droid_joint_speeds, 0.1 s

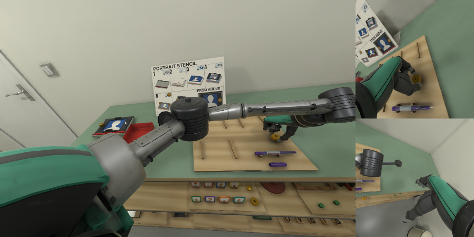R joints 95 52 -49 112 -113 102 -132, 532 -199 241, 0 0 -100, 100 0 0, 96, tips 15 -12 123, 21 106 124, 4 106 125, -13 107 122, -28 104 102. L joints 95 5 -84 65 45 -103 106, 635 24 32, 0 0 -100, -63 -78 0, 12, tips 15 -27 124, 16 -63 125, 6 -44 67, -10 -41 59, -21 -40 54. Torso joints 171. Base. Head 41 26. Camera 168 60 408, 56 59 -58, 64 -76 -14

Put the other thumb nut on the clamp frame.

[0.01, -0.02, -0.01, -0.02, -0.01, 0.01, 0.00, 0.00, 0.000, 0.000, 0.000, 0.000, 0.000, 0.000, 0.000, 0.000, 0.000, 0.000, 0.000, 0.000, 0.000, 0.000, 0.000, 0.18, 0.39, 0.18, 0.51, 0.14, -0.35, -0.01, 1.00, 0.000, 0.000, 0.000, 0.000, 0.000, 0.000, 0.000, -0.001, -0.014, 0.000, -0.002, -0.014, -0.002, -0.003, -0.009, -0.001, 0.000, 0.000, 0.00, 0.00, 0.00]
